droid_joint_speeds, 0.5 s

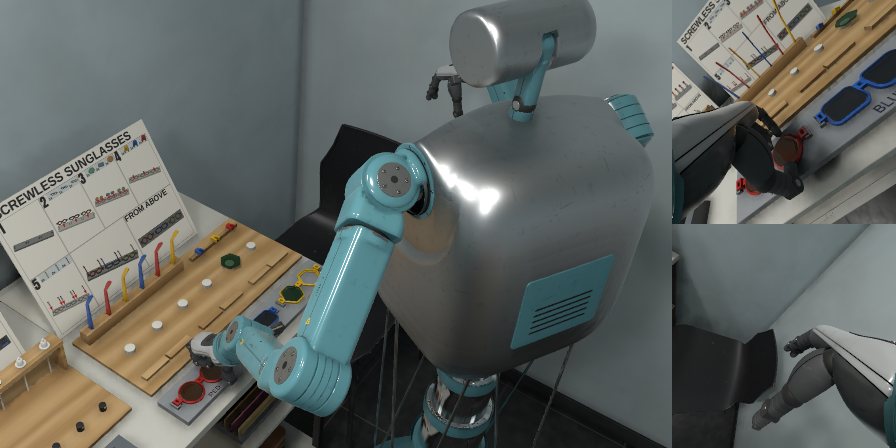R joints 35 10 -12 119 9 -112 16, 485 -201 309, 0 0 -100, 100 0 0, 96, tips 15 -12 123, 21 106 124, 4 106 125. L joints -52 39 13 111 1 -31 61, 201 474 16, 3 -2 -100, -87 -49 -2, 28, tips 15 -17 107, 16 -78 108, 6 -43 65. Torso joints 425. Base. Camera -757 772 1264, 66 -38 -65, -45 -89 7

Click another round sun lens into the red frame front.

[0.00, 0.00, 0.00, 0.00, 0.00, 0.00, 0.00, 0.00, 0.000, 0.000, 0.000, 0.000, 0.000, 0.000, 0.000, 0.000, 0.000, -0.01, -0.01, 0.01, 0.01, -0.01, 0.00, 0.00, 0.66, 0.002, 0.003, 0.001, -0.002, -0.001, -0.001, 0.000, -0.001, 0.004, 0.000, 0.000, 0.000, 0.000]
